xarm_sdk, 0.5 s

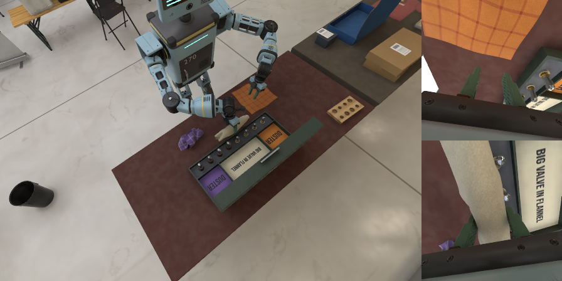R 578 -99 941, 15 0 -99, 99 0 15, 51. L 458 181 923, 0 -34 -94, 100 0 0, 40. Base. Camera 1061 -513 2036, -41 21 -89, 60 80 -9
right.set_servo_cartesian([578.1, -99.2, 941.4, 171.2, -0.1, 90.3])
right.set_gripper_position(398)
left.set_servo_cartesian([458.4, 180.7, 922.8, -179.8, 19.9, 90.2])
left.set_gripper_position(309)
base.move(0.0, 0.0, 0.0)

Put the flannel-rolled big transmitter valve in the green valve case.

right.set_servo_cartesian([613.7, -129.2, 965.7, 171.9, 0.1, 90.3])
right.set_gripper_position(359)
left.set_servo_cartesian([458.4, 180.8, 922.8, -179.8, 19.9, 90.2])
base.move(-0.1, -0.2, 0.0)
